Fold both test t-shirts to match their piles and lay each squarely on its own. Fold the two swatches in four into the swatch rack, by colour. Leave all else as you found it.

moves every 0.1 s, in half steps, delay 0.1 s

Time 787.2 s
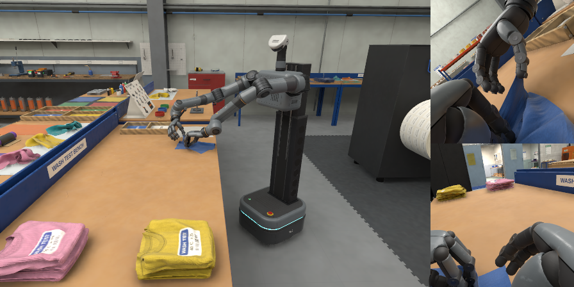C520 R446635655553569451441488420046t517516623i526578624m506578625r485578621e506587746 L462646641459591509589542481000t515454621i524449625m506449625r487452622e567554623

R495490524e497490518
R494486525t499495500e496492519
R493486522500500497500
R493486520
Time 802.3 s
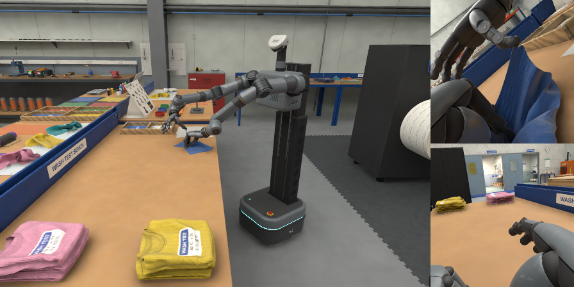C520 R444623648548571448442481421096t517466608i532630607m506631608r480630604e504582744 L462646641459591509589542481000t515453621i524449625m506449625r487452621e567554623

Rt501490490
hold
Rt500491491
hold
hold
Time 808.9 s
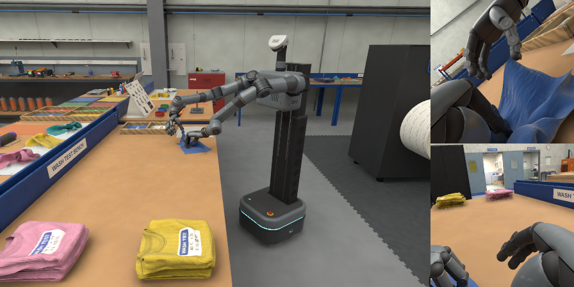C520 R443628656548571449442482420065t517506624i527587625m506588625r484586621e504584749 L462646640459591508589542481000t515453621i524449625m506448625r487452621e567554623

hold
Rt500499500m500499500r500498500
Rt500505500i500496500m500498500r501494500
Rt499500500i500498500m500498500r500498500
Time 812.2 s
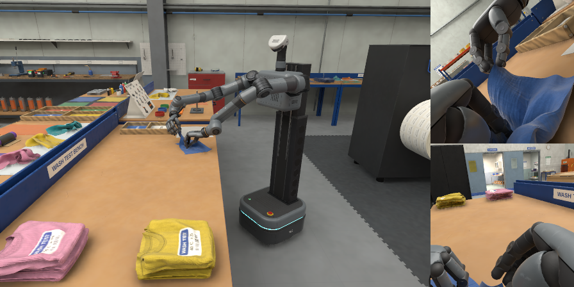C520 R443628656548571449442482420009t517534623i525559625m506560625r486558621e504584748 L462646640459591508589542481000t515453621i524449625m506448625r487452621e567554623

Rt500505500m500495500r500495500
Rt500505500i500495500m500495500r500494500
Rt500505500i499494499m500495500r500494500
Rt500506500m500495500
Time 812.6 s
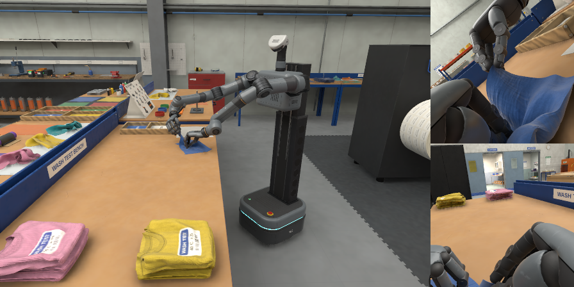C520 R443628656548571449442482420000t517538624i524553625m506555625r487551621e504584749 L462646640459591508589542481000t515453621i524449625m506448625r487452621e567554623

Rt500508499m500494499
Rt501510497i500494498m500496498
Rt502524491i499486495m500492496
Rt504535483i498480491m500489494
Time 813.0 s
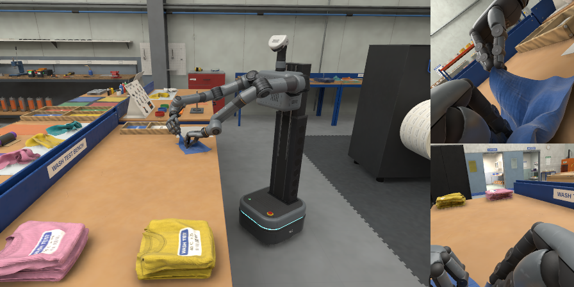C520 R443628656548571449442482420000t517538625i524552625m506552626r487547621e504584748 L462646640459591508589542481000t515453621i524449625m506448625r487452621e567554623

Rt505539480i498478489m500488493
Rt506535482m500489494
hold
hold
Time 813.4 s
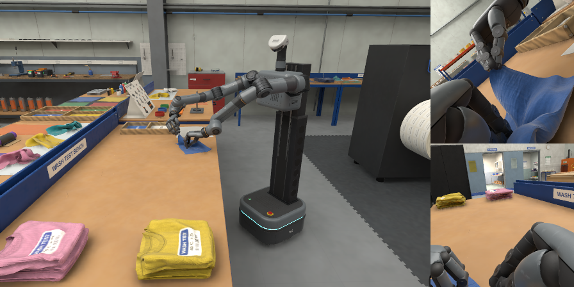C520 R443628656548571449442482420000t515545623i524548624m506552625r487547621e504584748 L462646640459591508589542481000t515453621i524449625m506448625r487452621e567554623

hold
Rt507531483
Rm500487493
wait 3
Rt506529484i498481490m500488493r500501500
Rt504512494i500495498m500501499r499512502
Rt502483501i502519502m500521501r497528502
Rt500466501i503531501m500531499r497532501
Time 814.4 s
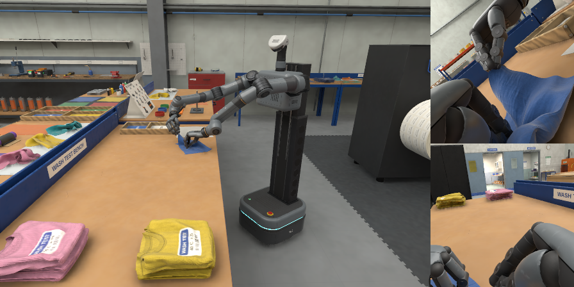C520 R443628656548571449442482420000t515546623i524550625m506554626r487550622e504584748 L462646640459591508589542481000t515453621i524449625m506448625r487452621e567554623

Rt500464502i503530501m500527499r498527498
Rt501475500i502518499m500515498r499514498
Ri501509498
hold
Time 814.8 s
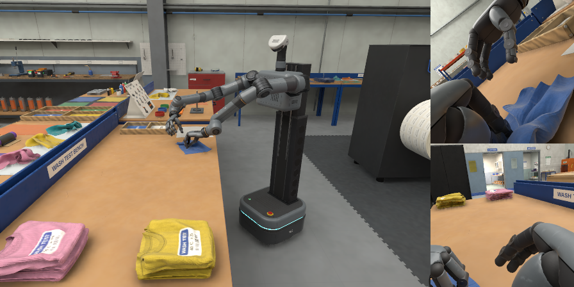C520 R443628656548571449442482420055t515512624i527581626m506585625r484585622e504584748 L462646640459591508589542481000t515453621i524449625m506448625r487452621e567554623

hold
hold
hold
hold
L502492497
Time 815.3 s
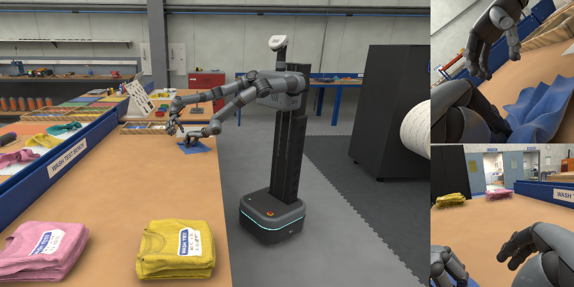C520 R443628656548571449442482420062t517507624i527585624m506586625r484586621e504584749 L462646640459591508589542481000t515453621i524449625m506448625r487452621e567554623

L501474496
L499450494
L501436496
L504434488t505484492i499511495m500506496r500497500
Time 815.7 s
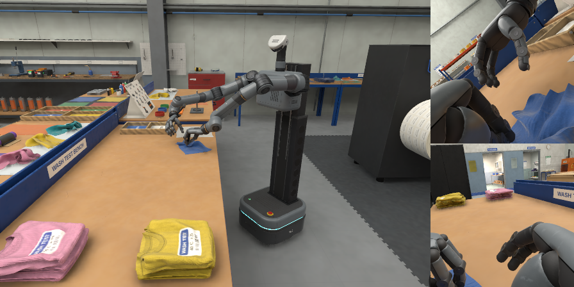C520 R443628655548571449442482420062t517507624i527585624m506586625r484586621e504584748 L462637639460591508589541481000t515453621i524449625m506448625r487452621e568545622

L508438479t503496499i500504498m500502499r500496500
L511444466t502512502i501492499m500492500r499490500e520452483
L512448457t502508502i500497499m500497500r500495500e523458480
L514450445t501512502i501491501m500493500r499492500
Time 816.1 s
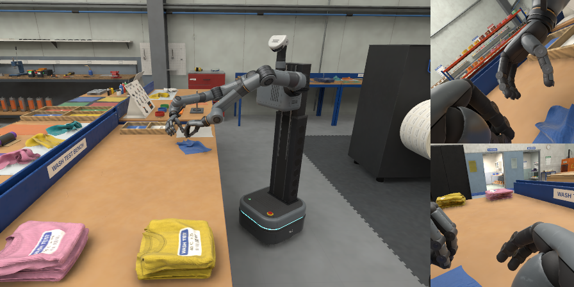C520 R443628655548571449442482420062t517507624i527585624m506586625r484586621e504584748 L464626634460591508589541481000t516458622i524445624m506445625r487445621e571537620

L514452441t500505501i500497501m500498500r500497500
L515464446t500508500i501493500m500493500r499492500
L511476458t500512500i501490499m500489500r499489500
L507490478t500511500i501489500m500489500r499491500
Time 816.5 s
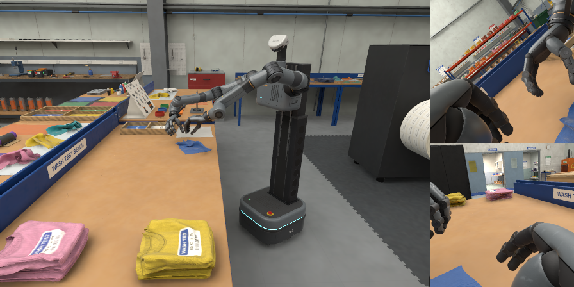C520 R443628655548571449442482420062t517507624i527585624m506586625r484586621e504584748 L467616621460591508589541481017t517470623i525436625m506436625r486436621e579532610

Lr499493500
hold
hold
hold
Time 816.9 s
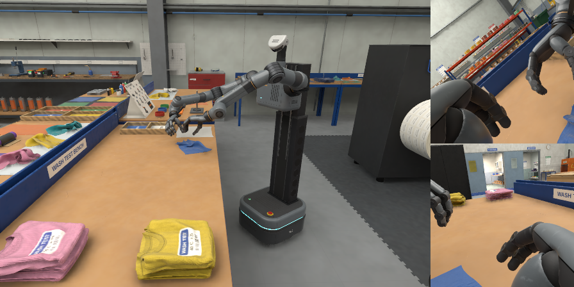C520 R443628656548571449442482420062t517507624i527585624m506586625r484586621e504584749 L467616620460591508589541481030t517476624i526429625m506430625r485429621e580532610

L502502504501500498500
L502508517505502496500
L505516534512504494500
L508522549517506490500
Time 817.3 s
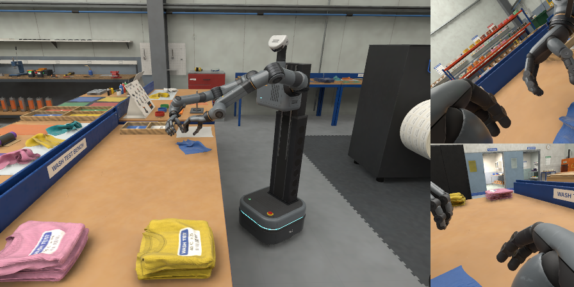C520 R443628656548571449442482420062t517507624i527585624m506586625r484586621e504584749 L468617623462592511590540481031t517477624i526429625m506429625r485429621e579532610

L513528562521508488500
L516528575526508485500
L519526582530508483500
L521522588534508481500e512564477
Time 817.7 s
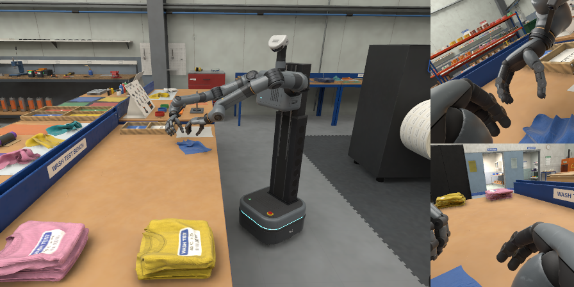C520 R443628655548571449442482420062t517507624i527585624m506586625r484586621e504584749 L471623638472591530592534483031t517477624i526429625m506429625r485429621e579539608

L526520585536508479500e516580472
Re502500501 L531516581535504476500e521582476
L536514569531500476500e527586478
L536512552527496478500e533586480
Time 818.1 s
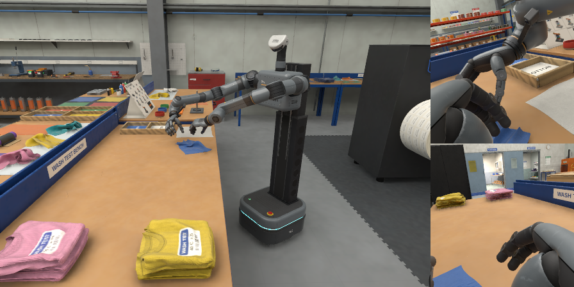C520 R443628655548571449442482420062t517507624i527585624m506586625r484586621e504583749 L477627657489584553597522486031t517477624i526429625m506429625r485429621e582554603

L535508534524492478500e540588483
L529502514520486477500e544586488
L524500495516478479500e552586491
L521498476512470484500e558584493
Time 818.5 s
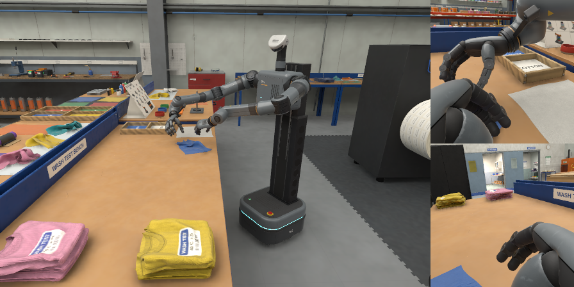C520 R443628656548571449442482420062t517507624i527585624m506586625r484586621e504584748 L485628662497575566600504499031t517477624i526429625m506429625r485429621e593577599

L522500461508464486500e562576497
L527504458503464490500e562568501
L530504463500464493500e562562504
L534502468500464497500e561554506
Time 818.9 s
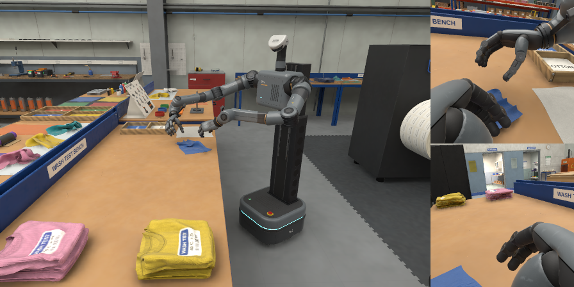C520 R443628656548571449442482420062t517507624i527585624m506586625r484586621e504583748 L489628655487574566597496523031t517477624i526429625m506429625r485429621e603589599

L534498471499464502500e561548508
L534490471498464506500e559542512
L534484471500464507500e556538512
L533478470500466510500e553532512
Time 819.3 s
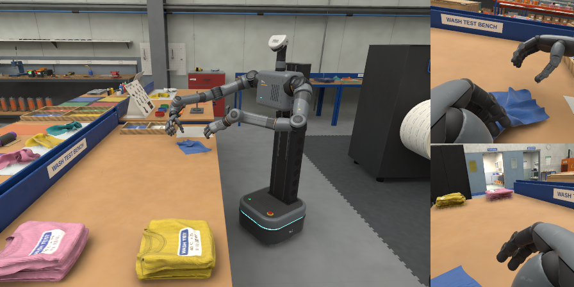C520 R443628656548571449442482420062t517507624i527585624m506586625r484586621e504583748 L496627647468574560587498549031t517477624i526429625m506429625r485429621e616599601

L531474468500466513500e549526512
L530470470500468513500e546522512
L528470473502472511500e539518512
L525470476502476511500e534514511
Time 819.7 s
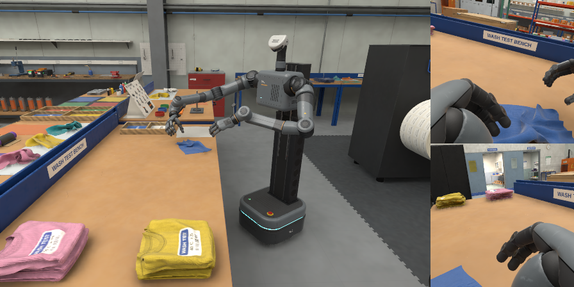C520 R443628656548571449442482420062t517507624i527585624m506586625r484586621e504584748 L503621639448570549572505570031t517477624i526429625m506429625r485429621e628605603

L523474480502480511500e528512509
L519480484500484510500e522510507
L514484488500488507500e516506505
L508490493502494504500
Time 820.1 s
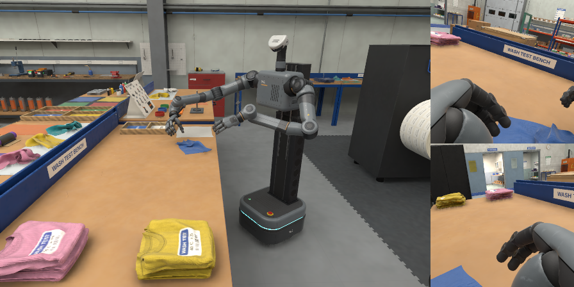C520 R443628655548571449442482420062t517507624i527585624m506586625r484586621e504584748 L507615635436565541560509579031t517477624i526429625m506429625r485429621e634608605

hold
hold
hold
hold
R504498491504496505500t500501500m500499500
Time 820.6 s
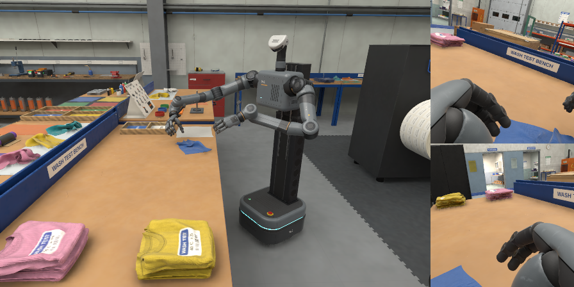C520 R443628656548571449442482420062t517507624i527585624m506586625r484586621e504584748 L508615634435564540559509581031t517477624i526429625m506429625r485429621e636608606

R509498482507492510500t500502500i500498500m500497500r500498500
R516498469511488516500t500506500i500497500m500499500
R519500462514486521500t500503500m500498500
R521498456515484524500t500504500i500497500r500497500
